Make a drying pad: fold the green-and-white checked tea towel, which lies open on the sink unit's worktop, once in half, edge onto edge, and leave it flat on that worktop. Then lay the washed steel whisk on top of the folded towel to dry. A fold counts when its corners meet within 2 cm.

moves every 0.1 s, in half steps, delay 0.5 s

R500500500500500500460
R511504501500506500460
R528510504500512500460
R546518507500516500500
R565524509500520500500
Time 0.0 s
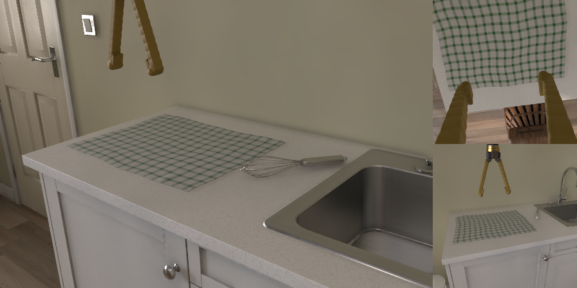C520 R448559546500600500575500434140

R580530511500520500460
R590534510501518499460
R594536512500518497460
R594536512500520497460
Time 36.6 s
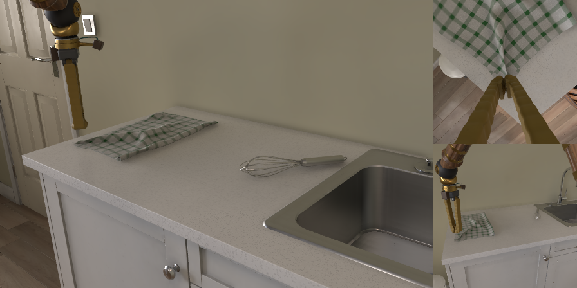C520 R400601577500600500520500402000

hold
hold
hold
R517496492500500500530
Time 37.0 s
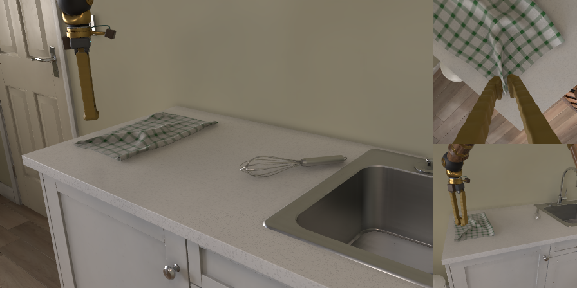C520 R407596576500600500520500402020

R536494486
R553492479
R568490474500498500500
R579486469
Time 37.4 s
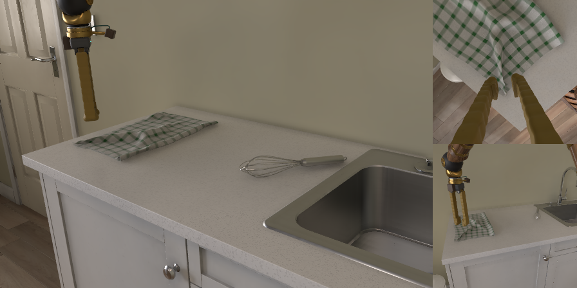C520 R407596577500600500520500402030

R588486466
R592486465
R593488462
R591488464
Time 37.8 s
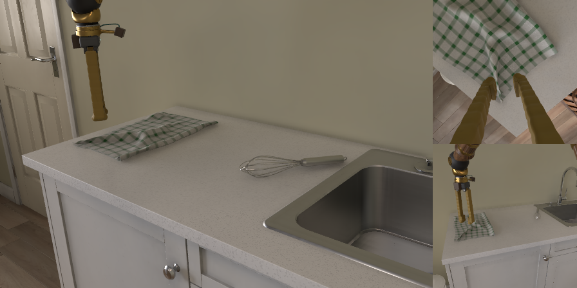C520 R418594572500600500521500402045

R592486465
R592486465
R591488464500498497500
R591488464
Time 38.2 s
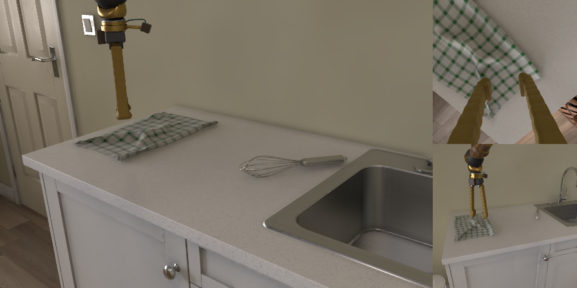C520 R438591564499600500521500402060

R591486464
R592486465
R592488465
R591488464
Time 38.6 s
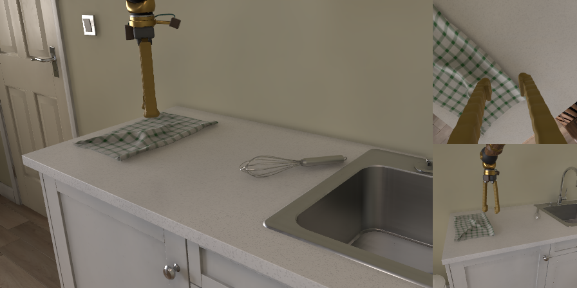C520 R459588557499600501522501402060

R591488464
R591490464499498499500
R591490464
R592490465
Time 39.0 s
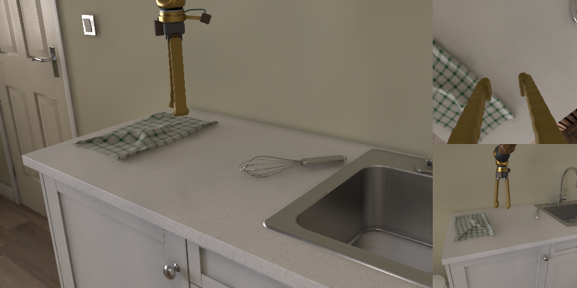C520 R477586550499600501522501402060

R592492465
R591494464
R591494464
R591498464
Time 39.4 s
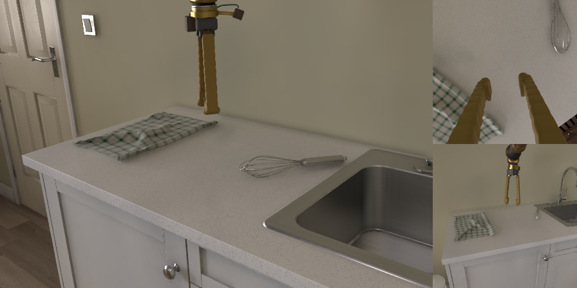C520 R499583541499600501523501403060

R592504465497498497500
R592508465
R590516465
R588526466500500497500
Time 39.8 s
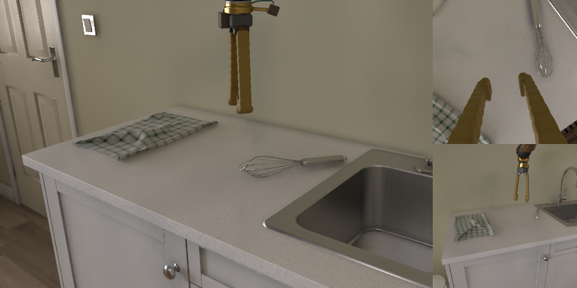C520 R520582533499600501523501403060

R584538467
R569540472
R555538477
R539528486
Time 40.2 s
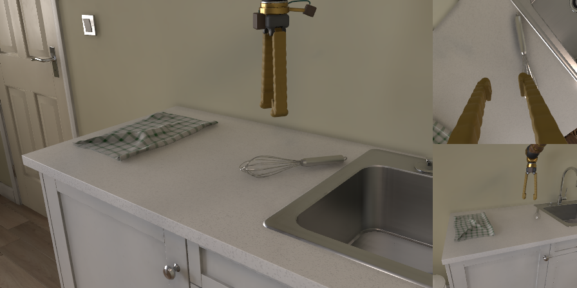C520 R540583525499600500524500403060

R527520489
R513510494
hold
R499498501500498500500
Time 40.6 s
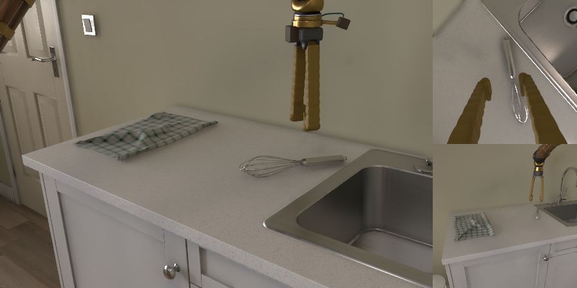C520 R556592519499600500524500403060

hold
R500500500
R500502500
R497518497500496500500
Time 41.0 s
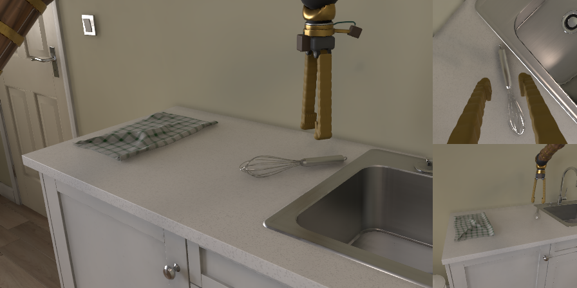C520 R560595517500600500524500403060

R496536493500492500500
R495552491500492500500
R495560491500492500500
R495558494501492499500
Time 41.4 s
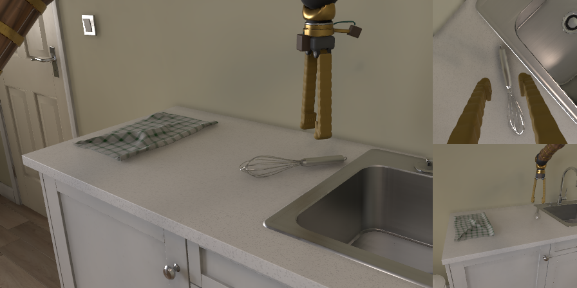C520 R560595518499600500525500403060

R497548497500494497500
R499534499499496499500
R500524500
R500512500
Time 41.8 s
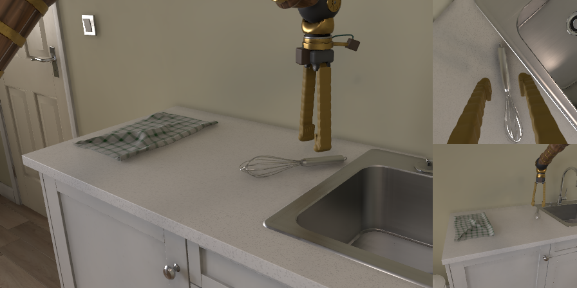C520 R559606516499600500530500405060

hold
hold
R500498500500500500460
R500498500500500500460
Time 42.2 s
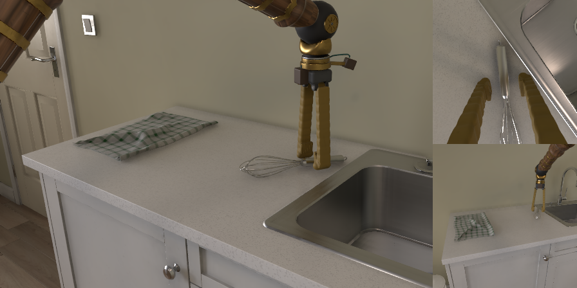C520 R558614516500600500534500406060

R500500500500500500460
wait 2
R500498500500500500460
R500498500500500500460
R500500500500500500462
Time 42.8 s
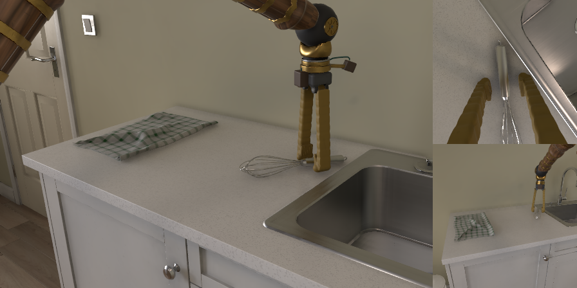C520 R558615516500600500534500406060

R500500500
hold
hold
hold
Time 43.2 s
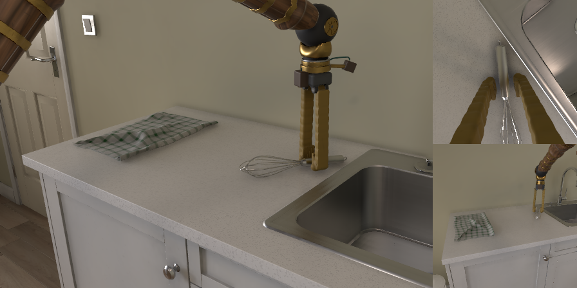C520 R558615516500600500534500406030

hold
hold
R500482500
R499462501
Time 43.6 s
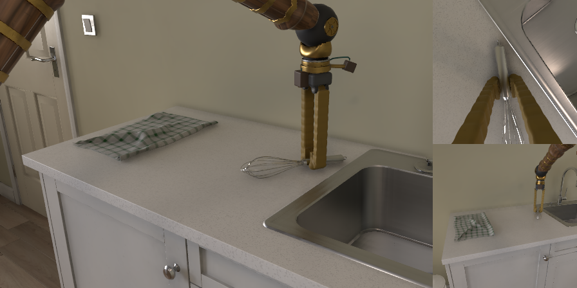C520 R558615516500600500534500406019

R488444508
R477438513
R472442517
R472458517
R482476510
hold
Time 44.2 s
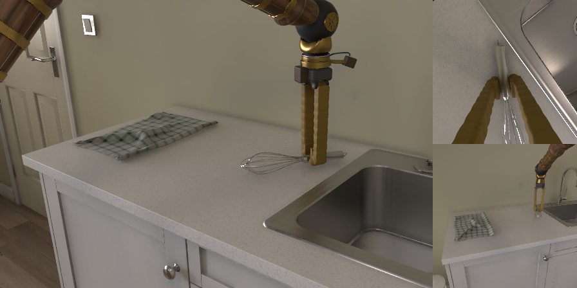C520 R558610516500600500534500406019

hold
hold
R481494515501496501500
R459488532500494500500
